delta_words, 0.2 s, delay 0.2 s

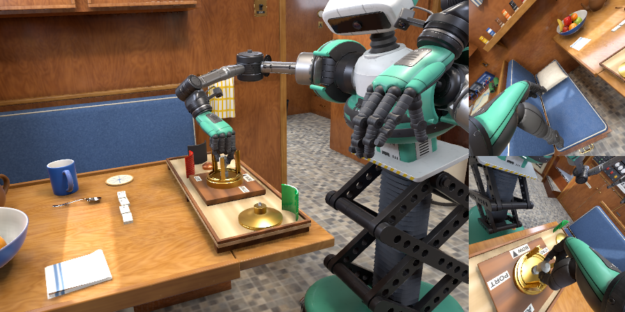R -49 353 1032, 0 100 1, 76 1 -65, 10, tips 14 29 124, 15 64 126, 7 43 67, -10 40 59, -21 40 54. L 222 170 543, 0 100 0, 94 0 35, 96, tips 15 12 123, 21 -106 124, 4 -106 125, -13 -107 122, -28 -104 102. Base. Camera 471, -2 32 95, 100 5 0

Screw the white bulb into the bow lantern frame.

R left 1 cw 51 close 10t502511497i502487496m500500497r500501497l500500498 L right 0 tipaway 0 B500500500
